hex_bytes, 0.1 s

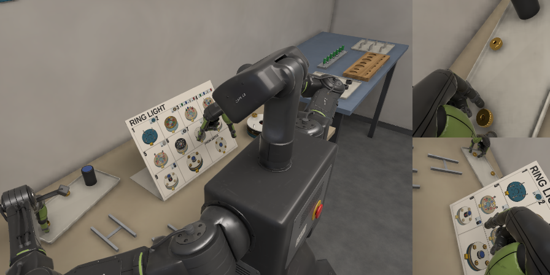R 20 574 870, -1 100 -1, -99 -1 -15, 72, tips 15 -12 123, 15 105 124, 7 44 75, -10 40 67, -21 39 59. L -519 754 670, 0 100 0, 47 0 -88, 23, tips 15 -21 124, 15 -73 126, 7 -44 74, -10 -40 66, -21 -39 59. Base. Camera 1614, -1 55 83, 100 2 0

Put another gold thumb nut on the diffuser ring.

80080080080080080040E800800800800800800800800800800800800800800800800800800800800800DC0800800800800800800800800800800800800800800800800800800
